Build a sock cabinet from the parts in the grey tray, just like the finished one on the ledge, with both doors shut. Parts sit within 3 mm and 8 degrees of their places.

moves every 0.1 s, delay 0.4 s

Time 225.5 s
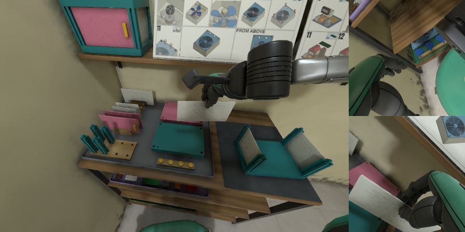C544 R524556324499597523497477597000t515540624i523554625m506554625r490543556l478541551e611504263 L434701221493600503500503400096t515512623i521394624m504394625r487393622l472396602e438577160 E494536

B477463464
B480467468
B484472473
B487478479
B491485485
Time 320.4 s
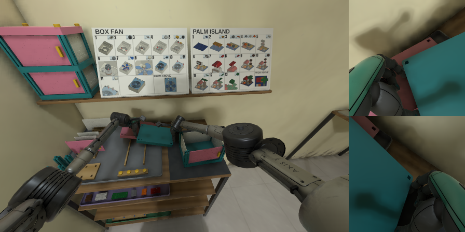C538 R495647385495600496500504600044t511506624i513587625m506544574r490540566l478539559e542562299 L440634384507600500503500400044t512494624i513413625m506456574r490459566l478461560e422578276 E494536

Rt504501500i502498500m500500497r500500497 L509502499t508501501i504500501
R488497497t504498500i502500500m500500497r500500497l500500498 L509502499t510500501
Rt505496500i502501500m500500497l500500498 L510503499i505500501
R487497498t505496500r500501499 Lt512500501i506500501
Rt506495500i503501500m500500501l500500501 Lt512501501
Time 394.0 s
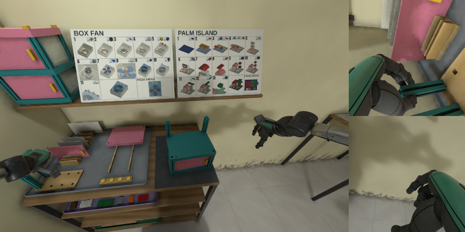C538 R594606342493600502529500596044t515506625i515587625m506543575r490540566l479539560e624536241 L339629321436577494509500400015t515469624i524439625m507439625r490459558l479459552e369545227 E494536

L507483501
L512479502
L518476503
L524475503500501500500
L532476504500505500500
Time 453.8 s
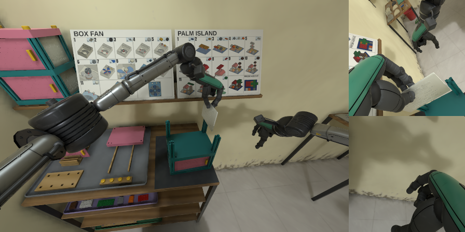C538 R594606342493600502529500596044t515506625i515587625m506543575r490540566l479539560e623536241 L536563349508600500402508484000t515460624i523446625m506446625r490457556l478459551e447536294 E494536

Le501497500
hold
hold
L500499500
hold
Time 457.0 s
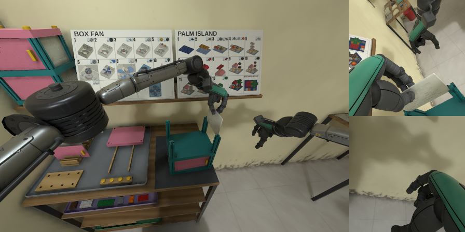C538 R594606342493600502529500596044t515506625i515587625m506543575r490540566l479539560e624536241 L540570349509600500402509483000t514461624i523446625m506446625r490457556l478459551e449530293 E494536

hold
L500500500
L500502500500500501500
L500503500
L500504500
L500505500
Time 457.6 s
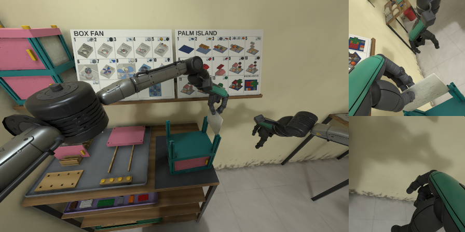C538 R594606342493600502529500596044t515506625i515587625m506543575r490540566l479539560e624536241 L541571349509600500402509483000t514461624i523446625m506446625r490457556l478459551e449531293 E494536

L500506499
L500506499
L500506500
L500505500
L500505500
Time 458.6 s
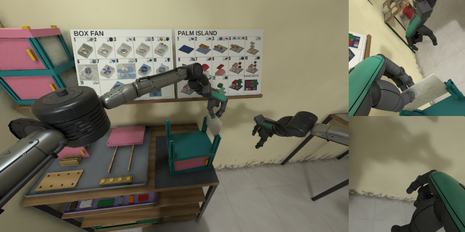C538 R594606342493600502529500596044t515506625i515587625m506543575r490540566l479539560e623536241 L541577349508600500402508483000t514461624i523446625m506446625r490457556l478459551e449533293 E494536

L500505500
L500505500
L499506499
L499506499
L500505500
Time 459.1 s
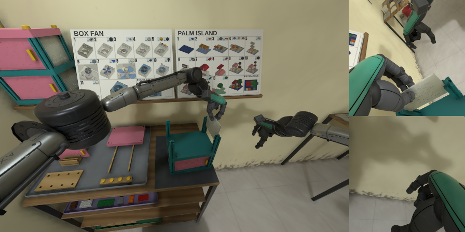C538 R594606342493600502529500596044t515506625i515587625m506543575r490540566l479539560e624536241 L541579349508600500402508483000t514461624i523446625m506446625r490457556l478459551e449535293 E494536

L500505500
L500505500
L500505500
L500505500
L500506500
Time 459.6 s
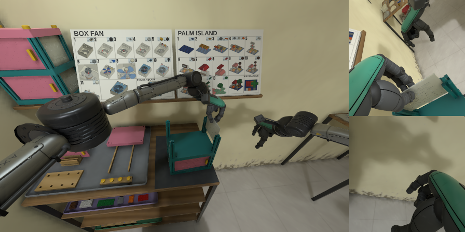C538 R594606342493600502529500596044t515506625i515587625m506543575r490540566l479539560e623536241 L541583349508600500402508483000t514461624i523446625m506446625r490457556l478459551e449537293 E494536

L500506500
L500506500
L500505499
L499505499
L499505500
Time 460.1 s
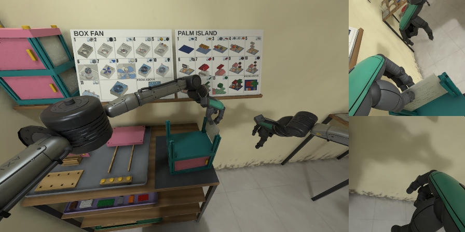C538 R594606342493600502529500596044t515506625i515587625m506543575r490540566l479539560e624536241 L541586349508600499402508483000t514461624i523446625m506446625r490457556l478459551e449538293 E494536

L499506500
L500506500
L500506499
L500505499
L499505500
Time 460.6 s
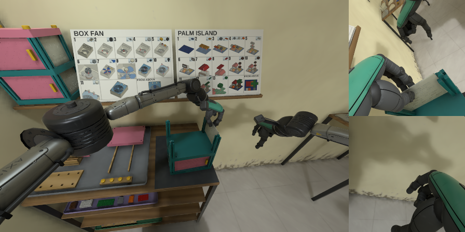C538 R594606342493600502529500596044t515506625i515587625m506543575r490540566l479539560e624536241 L540589349508600500402508483000t514461624i523446625m506446625r490457556l478459551e449540293 E494536

L499505500
L500505500
L500505500e501499500
L500504500
L500500500
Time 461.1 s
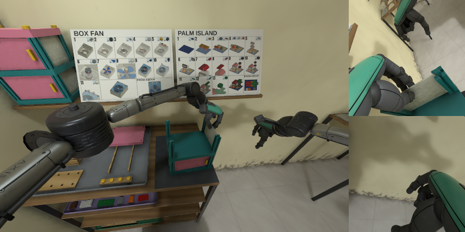C538 R594606342493600502529500596044t515506625i515587625m506543575r490540566l479539560e623536241 L540592349508600500402508483000t514461624i523446625m506446625r490457556l478459551e449542293 E494536

hold
hold
hold
hold
hold
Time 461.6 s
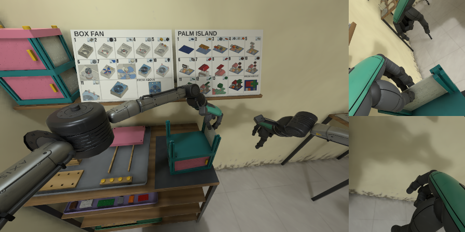C538 R594606342493600502529500596044t515506625i515587625m506543575r490540566l479539560e623536241 L541593349508600500402508483000t514461624i523446625m506446625r490457556l478459551e449541293 E494536

Lt501491497m500504499
Lt500495499i500503499m500502499
Lt500501500i500499500m500500499
Lm500499500
Lt500501500i500498500m500498500
Lt500502500i500498500m500498500
Lt500503500i500497500m500497500
Lt500507500i500493500m500493500r500500503l501502502
Lt501506500r500502506l500502505
Lr500501503l501502505
Lr500502505l500500503
Lr500501504l500500502
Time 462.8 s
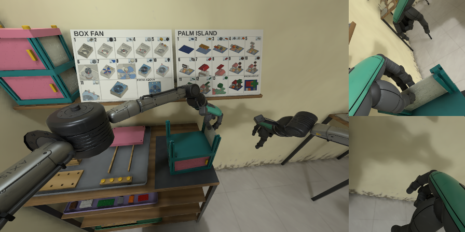C538 R594606342493600502529500596044t515506625i515587625m506543575r490540566l479539560e623536241 L540593349508600500402508483009t514466625i523441625m506441625r490457557l478459551e449542293 E494536

Lr500502503l500500502
Lr500500502
Lr500500502l501500502
hold
hold
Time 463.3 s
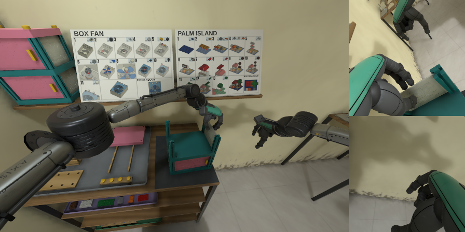C538 R594606342493600502529500596044t515506625i515587625m506543575r490540566l479539560e623536241 L540593349508600500402508483017t515470624i523437625m506437625r490460564l478461557e449542293 E494536

L500496500
L500492500
L500486500
L499482499500499500500
L494479498500498500500
L487478497500497500500
L474478495500494501500
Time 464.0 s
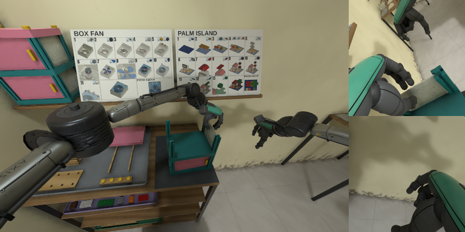C538 R594606342493600502529500596044t515506625i515587625m506543575r490540566l479539560e623536241 L540591349508600500402508483017t515470624i523437625m506437625r490460566l479461559e449540293 E494536

L463480493500491501500t500497500i500503500m500503500
L455483490500489501500t500496499i500502499m500502499r500500499
L451486489500489500500t500498500i500502500m500502500r501500500e445482490
L449491489500488501500t500497499i500502499m500502499
L448495490499487501500t500500501i500500501m500501500
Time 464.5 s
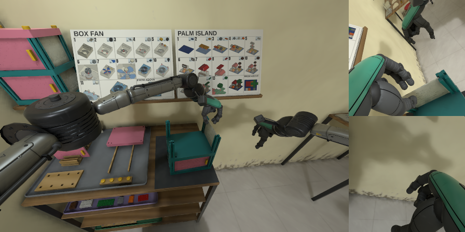C538 R594606342493600502529500596044t515506625i515587625m506543575r490540566l479539560e623536241 L531580347507600501404507474016t515469624i523438626m506437625r490460566l479461559e435534294 E494536

L449498490499486501500t500497500i500501500m500501500
L448501491499486501500t500501500i500499500m500499500r499500500
L447501491499486501500t500501500e458492474
L447500491499486501500e461492472
L448502492499486501500e464496471
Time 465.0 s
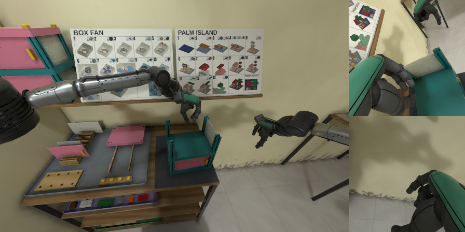C538 R594605342493600502529500596044t515506625i515587625m506543575r490540566l479539560e624536241 L508575342506600503411507456011t515466624i523440625m506440625r491460566l479461559e409526286 E494536

L448504493499486501500e468500470
L449509495499486501500e471503470
L449512497499486501500e474506471
L450515498499486501500e477507471
L451516499499487501500e480507472
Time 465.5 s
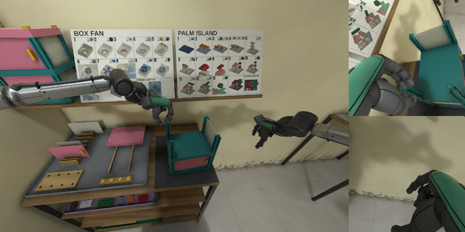C538 R594606342493600502529500596044t515506625i515587625m506543575r490540566l479539560e624536241 L481576338505600504425506435012t515467624i523439625m506439625r490460566l479461559e389525272 E494536

L452519498499487501500e483508473
L452518498499487501500e484508472
L452517498499486501500e486507472
L451517499499486501500
L450518500500487501500
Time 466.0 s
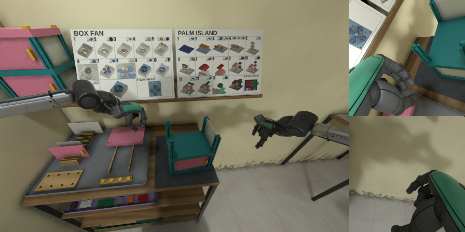C538 R594606342493600502529500596044t515506625i515587625m506543575r490540566l479539560e624536241 L455582337503600503443504418012t515467624i523439625m506439625r490460566l479461559e377528256 E494536

L450519502500487501500
L450517505499487500500
L450517507499487500500
L450517508499487500500
L451517509500487501500
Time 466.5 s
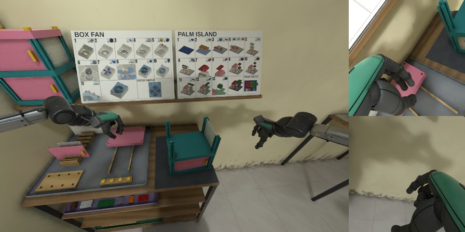C538 R594606342493600502529500596044t515506625i515587625m506543575r490540566l479539560e624536242 L427594337501600503466503406012t515467624i523439625m506439625r490460566l479461559e371533243 E494536

L451516509500487501500
L451516509500488501500
L451516510500489500500e500500503
L451516510500490500500
L451514512500492501500
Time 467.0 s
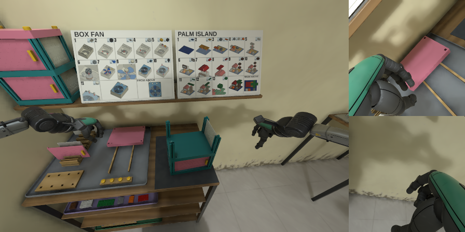C538 R594606342493600502529500596044t515506625i515587625m506543575r490540566l479539560e624536242 L401603341501600502489502401012t515467624i523439625m506439625r490460566l479461559e370535239 E494536

L451513512500494501500
L452512512500495501500
L453513511500495500500
L460512510
L467512509501498501500
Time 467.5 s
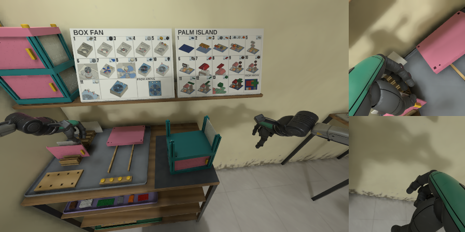C538 R594605342493600502529500596044t515506625i515587625m506543575r490540566l479539560e624536241 L379609346500600501504501400012t515467624i523439625m506439625r490460566l479461559e371536242 E494536

L475512507
L481511505
L487508503500499500500
L491505502
L496502501
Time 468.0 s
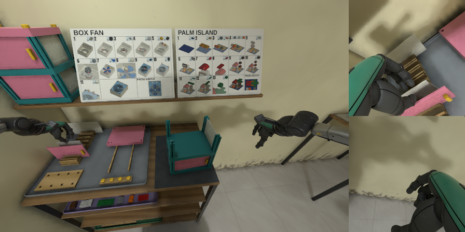C538 R594605341493600502529500596044t515506625i515587625m506543575r490540566l479539560e624536241 L357616352500600501510501400012t515467624i523439625m506439625r490460566l479461559e374540249 E494536

hold
hold
L500500500
L500501502
L500503504500501500500
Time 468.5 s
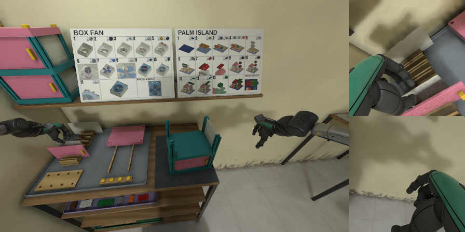C538 R594605342493600502529500596044t515506625i515587625m506543575r490540566l479539560e624536241 L353619353500600501511501401012t515467624i523439625m506439625r490460566l479461559e375542252 E494536

L500504505
L500504504501501501500
L500504503
L499504501
L500505500
L500505500
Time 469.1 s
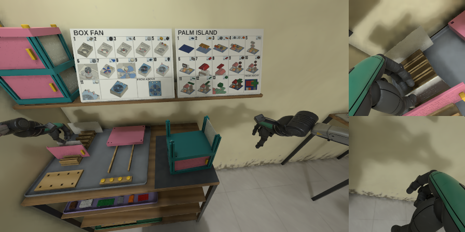C538 R594605342493600502529500596044t515506625i515587625m506543575r490540566l479539560e624536241 L353620354500600501510501400012t515467624i523439625m506439625r490460566l479461559e376543254 E494536

L500505500
L500505501
L500505500
L500505500
L499505500
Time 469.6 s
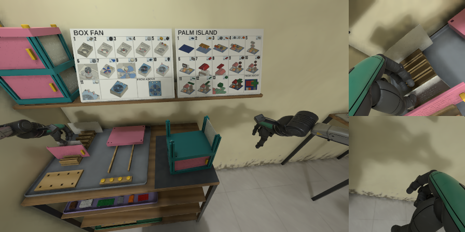C538 R594605342493600502529500596044t515506625i515587625m506543575r490540566l479539560e624536241 L353623355499600502509502400012t515467624i523439625m506439625r490460566l479461559e377545255 E494536

L500505500
L500503500
hold
L500500500
hold
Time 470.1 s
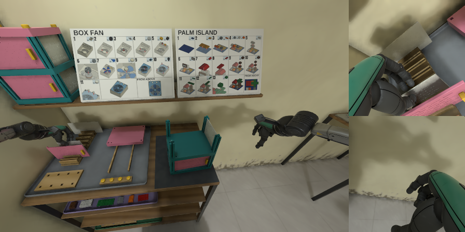C538 R594605342493600502529500596044t515506625i515587625m506543575r490540566l479539560e624536241 L352625355499600502509502400012t515467624i523439625m506439625r490460566l479461559e378546256 E494536

hold
Lt500495500i500504501m500504501
hold
Lt500495500i500505500m500505500
Lt500495500i500507500m500506500
Lt500495500i500506500m500506500
Lt500499499i500503499m500501499
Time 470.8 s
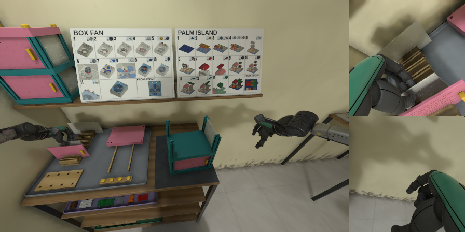C538 R594605342493600502529500596044t515506625i515587625m506543575r490540566l479539560e624536241 L353626355499600502509502400006t515463625i523442626m506442626r490460566l479461559e378547256 E494536

Lt500493497i499503498m500501498r500500499
Lt501488495i499504497m500503497r500500497l500500498
Lt502485495m500504498
Li499505497r500500497l501500497
Lt501487496i498507497m499505498r500500497
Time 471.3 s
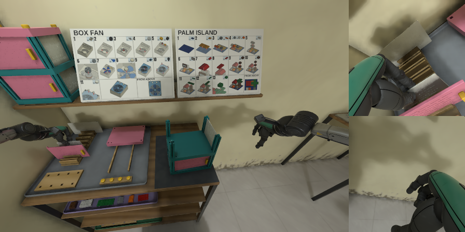C538 R594605342493600502529500596044t515506625i515587625m506543575r490540566l479539560e624536241 L353626355499600502509502400001t515463625i524448626m506446625r490460566l479461559e378547256 E494536

Lm499506498l501499498
Lt501488496r500500497l500500498
hold
Lr500499497l500500498
hold
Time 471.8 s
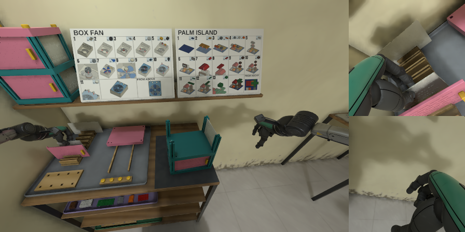C538 R594605342493600502529500596044t515506625i515587625m506543575r490540566l479539560e624536241 L353626355499600502509502400000t515460624i524446626m506446625r490460560l479460555e378547256 E494536

hold
L500498499r500499498l500499498
L500497499
L500495499e500494501
L500493500i499507498r500499499l500499499e500493501
L500490500e498493499
L500491499
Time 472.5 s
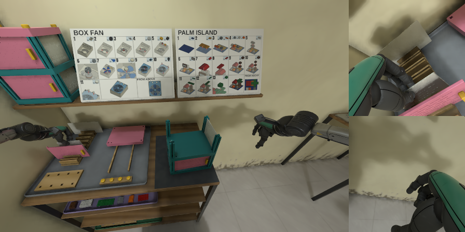C538 R594605342493600502529500596044t515506625i515587625m506543575r490540566l479539560e624536241 L353625355499600502509502400000t515460624i524446626m506446625r490459557l478459551e378546256 E494536

L500487500
L500486500
L500488499
L500491500
L500495500
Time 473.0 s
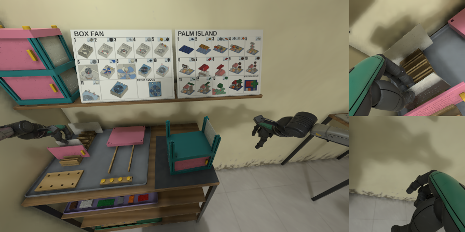C538 R594606342493600502529500596044t515506625i515587625m506543575r490540566l479539560e624536241 L352621355499600502509502400000t515461624i524446626m506446625r490458556l478458551e377544255 E494536

hold
hold
hold
L503498500
L508496501t502488496m499507496r499499500
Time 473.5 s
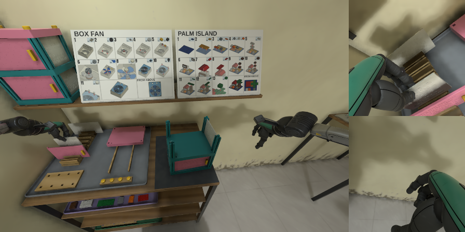C538 R594606342493600502529500596044t515506625i515587625m506543575r490540566l479539560e624536241 L353618355499600502509502400000t515461624i524446626m506446625r490458556l478458551e376542254 E494536

L516494502
L523493502
L531493503
L538492503
L544493502
L548494501e500490501
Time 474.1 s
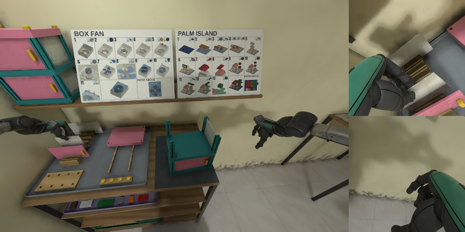C538 R594606342493600502529500596044t515506625i515587625m506543575r490540566l479539560e624536241 L360615356499600502509502400000t515461624i524446626m506447625r489457556l478458551e375540252 E494536

L551495499499501499500
L552493496
L549493490499503499500
L547490486500504499500
L544486483500507499500
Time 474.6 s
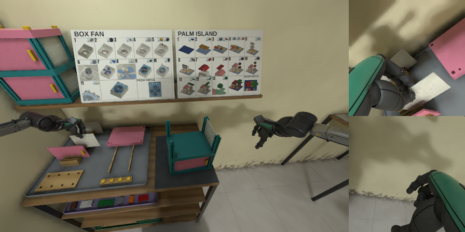C538 R594606342493600502529500596044t515506625i515587625m506543575r490540566l479539560e624536242 L381613356499600502509502400000t515461624i524446626m506447625r489457556l478458551e375536252 E494536

L542482481499510500500
L539478480499513500500e496491491
L538475480499516499500
L535473482499518499500
L534471484500519499500
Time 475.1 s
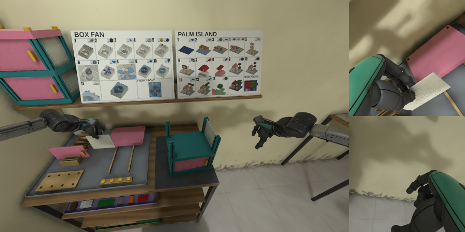C538 R594607342493600502529500596044t515506625i515587625m506543575r490540566l479539560e624536242 L405607349500600502499502400000t515461624i524446626m506447625r489457556l478458551e373535248 E494536

L533470486500519500500
L534470488499519500500
L534469492499519499500
L535469496499520499500
L534469498500519499500
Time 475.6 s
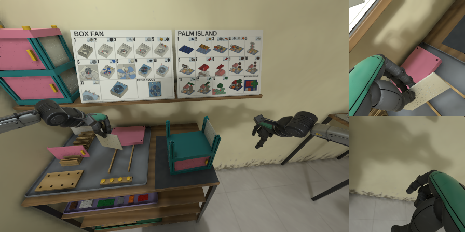C538 R594606342493600502529500596044t515506625i515587625m506543575r490540566l479539560e624536241 L423593340500600502469502405000t515461624i524446626m506447625r489457556l478458551e372531245 E494536

L534469499500519500500e509487517
L534470499500519500500
L536471500500519500500
L538474501501519499500
L540479502501519499500
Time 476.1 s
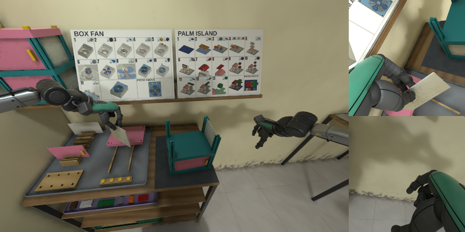C538 R594606342493600502529500596044t515506625i515587625m506543575r490540566l479539560e624536241 L441577337501600501439502421000t515461624i524446626m506447625r489457556l478458551e374526250 E494536

L542483504502518500500i498508497m500505497
L544485505502518500500e522492528
L543486504502518499500e524492527
L541487503503517499500
L537493502502514500500
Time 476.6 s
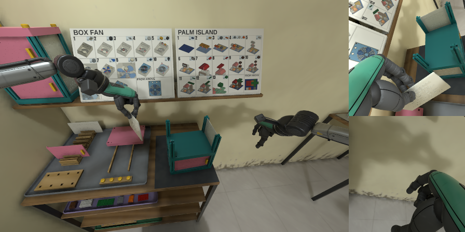C538 R594605342493600502529500596044t515506625i515587625m506543575r490540566l479539560e624536241 L461564338501600503416503445000t515461624i524446626m506447625r489457556l478458551e383521263 E494536

L533495503502512500500
L527501503501510499500
L523504502500508499500
L520505502500506500500
L517504502501505500500
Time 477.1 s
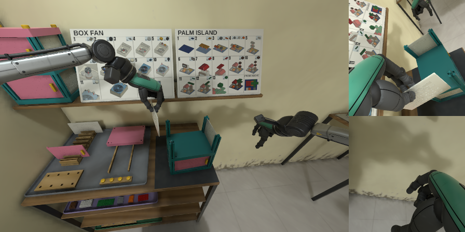C538 R594606342493600502529500596044t515506625i515587625m506543575r490540566l479539560e623536241 L481559340502600505404504471000t515461624i524447626m506446624r489457556l478458551e395519276 E494536

L512503501501504500500
L507502500
L503501500500501499500
Le501496500
hold
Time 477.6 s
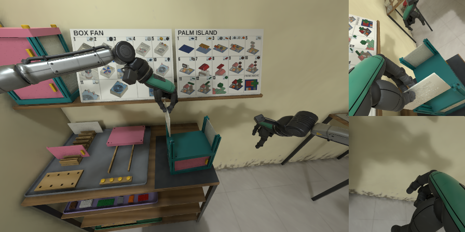C538 R594606342493600502529500596044t515506625i515587625m506543575r490540566l479539560e623536241 L491562341503600506402504482000t515461624i524447626m506446624r489457556l478458551e402521282 E494536

hold
hold
L500502500499500501500
L500504501498501501500
L500506501498501501500
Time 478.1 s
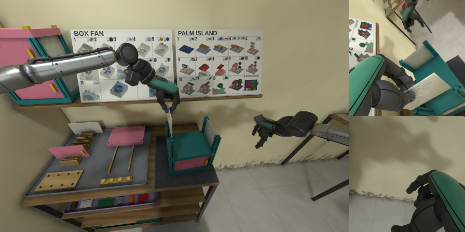C538 R594606342493600502529500596044t515506625i515587625m506543575r490540566l479539560e624536241 L492562341504600505402505483000t515461624i524447626m506446624r489457556l478458551e403521282 E494536

L500504501
L500502500499500500500
hold
hold
hold
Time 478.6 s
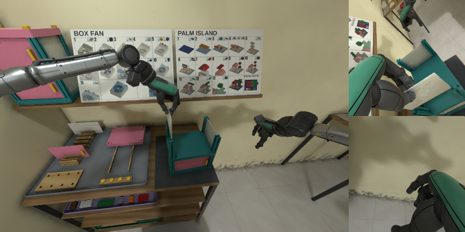C538 R594606342493600502529500596044t515506625i515587625m506543575r490540566l479539560e624536241 L492564341503600503401503484000t515461624i524447626m506446624r489457556l478458551e404522283 E494536

L500500500
L500502500
L500503499
L500504499
L500504499
L500505500
L500505500
